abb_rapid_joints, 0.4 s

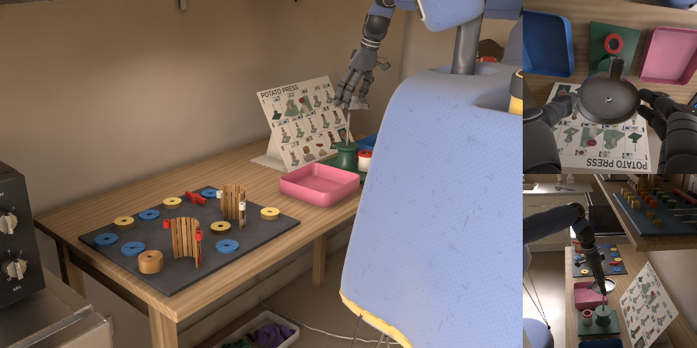R joints 152 65 -134 118 -80 17 39, 659 -473 258, 26 4 -96, -16 99 0, 102, tips 0 -65 177, 15 57 178, -15 60 178. Torso joints 560. Base. Camera -376 844 645, 70 -61 -37, -66 -75 0
MoveAbsJ [152.4,65.0,-134.4,118.2,-79.6,17.2,38.6], vmax, fine, tool0;
g_MoveTo 101.6;
Set_thumb [0.0,-65.5,176.5];
Set_index [15.2,57.0,178.0];
Set_middle [-15.2,60.4,178.0];
Set_torso [559.6];
Set_base [0.0,0.0,0.0];

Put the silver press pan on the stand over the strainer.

MoveAbsJ [151.6,65.2,-134.5,118.2,-79.1,16.4,38.6], vmax, fine, tool0;
g_MoveTo 87.1;
Set_thumb [0.0,-42.8,175.8];
Set_index [15.2,38.4,176.9];
Set_middle [-15.2,42.0,177.8];
